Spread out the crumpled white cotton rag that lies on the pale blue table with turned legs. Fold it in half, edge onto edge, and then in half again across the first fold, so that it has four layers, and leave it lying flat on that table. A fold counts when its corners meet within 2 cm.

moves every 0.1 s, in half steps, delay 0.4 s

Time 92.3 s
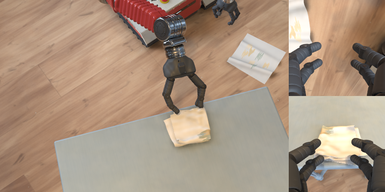C565 R519832392520555419403500477054t519464647i518534647m482534647r482466647e459825501 L577999585500600500419500559057t518536647i518463647m482463646r482537646e589937666

R498496502m500502500
Rr500499500
hold
R498496502
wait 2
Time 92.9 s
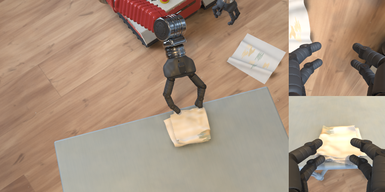C565 R519832393520555419403500477050t519466647i518533647m482534647r482467647e458825501 L577999585500600500419500559057t518536647i518463647m482463646r482537646e589937666

R502500502500512500500
R506506502500522498500
R508508502500520498500
R502510502500514498500
R500510502500508500500
R502510500
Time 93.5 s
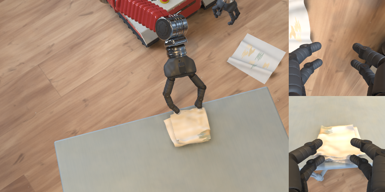C565 R520832393513555417401501485050t519467647i518533647m482534647r482467647e461824501 L577999585500600500419500559057t518536647i518463647m482463646r482537646e589937666

R500508500
R500506500
hold
R500502500
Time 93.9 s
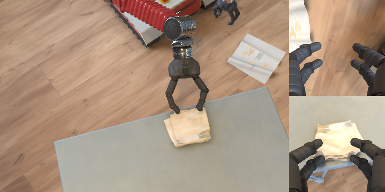C565 R520835393508555417400501491050t519467647i518533647m482534647r482467647e463825501 L577999585500600500419500559057t518536647i518463647m482463646r482537646e589937666

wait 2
Rm500515500
hold
Rm500515500
Rm500516499
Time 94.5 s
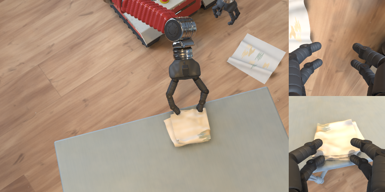C565 R520836392508554416400501491050t519467647i518533647m482534647r482467647e463825501 L577999585500600500419500559057t518536647i518463647m482463646r482537646e589937666

Rm500516498
Rm500515498
R498502502m500504500
Rm500494501
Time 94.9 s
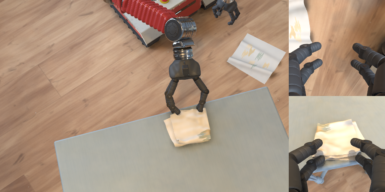C565 R520836392508554416400501491050t519467647i518533647m482549647r482467647e463825501 L577999585500600500419500559057t518536647i518463647m482463646r482537646e589937666

Rm500490501
hold
hold
Rm500495500
